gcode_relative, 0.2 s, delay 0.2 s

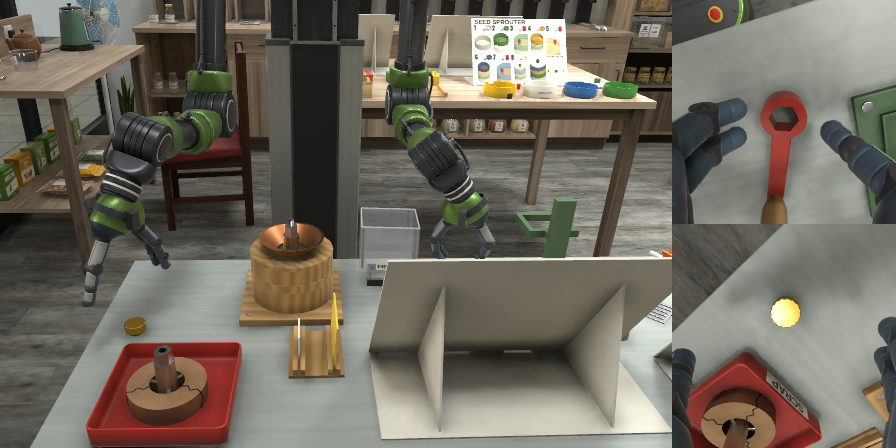R 562 -334 854, 0 -1 -100, -82 57 0, 126, tips 0 -76 146, 12 74 146, -12 75 147. L 386 291 787, -11 5 -99, 37 93 0, 53, tips 0 36 145, 12 -35 146, -12 -35 147. Base. Camera 1419 -36 1356, -90 6 -43, 6 100 1

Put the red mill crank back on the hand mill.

T2 G91 G1 X-0.4 Y0.3 Z-5.1 A0.0 B0.0 C0.0 S52.5
T2 M100 (middle) 0.0 0.9 0.0
